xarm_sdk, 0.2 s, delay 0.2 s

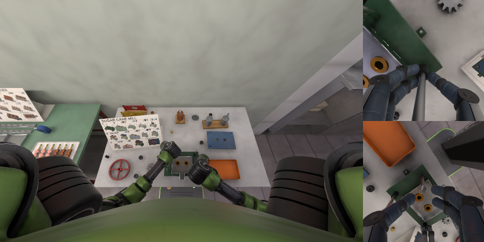R 225 -101 245, -4 4 -100, -87 50 5, 26, tips 0 -22 145, 12 21 146, -12 21 147. L 346 90 127, -2 -4 -100, 70 71 -4, 10, tips 0 15 145, 12 -15 146, -12 -9 147. Base. Head 0 60. Camera 98 -1 1024, 50 0 -87, 0 -100 0
right.set_servo_cartesian([225.5, -100.6, 245.3, 177.1, 0.8, -120.0])
right.set_gripper_position(172)
right.move_thumb(0.0, -21.8, 145.1)
right.move_index(11.5, 20.7, 146.3)
right.move_middle(-11.5, 21.0, 146.6)
left.set_servo_cartesian([346.2, 90.1, 127.3, -177.6, 0.7, 135.2])
left.set_gripper_position(67)
left.move_thumb(0.0, 14.8, 145.2)
left.move_index(11.5, -15.1, 146.4)
left.move_middle(-11.5, -9.2, 146.6)
base.move(0.0, 0.0, 0.0)
head.move(-0.1, 59.9)

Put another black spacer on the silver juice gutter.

right.set_servo_cartesian([225.4, -100.6, 245.2, 177.0, 0.8, -120.0])
right.set_gripper_position(174)
right.move_index(11.5, 20.9, 146.3)
right.move_middle(-11.5, 20.9, 146.5)
left.set_servo_cartesian([345.6, 90.3, 132.9, -177.6, 0.7, 135.2])
left.set_gripper_position(209)
left.move_thumb(0.0, 26.6, 145.2)
left.move_index(11.5, -26.7, 146.3)
left.move_middle(-11.5, -25.7, 146.5)
base.move(0.1, 0.0, 0.0)
head.move(0.0, 59.9)
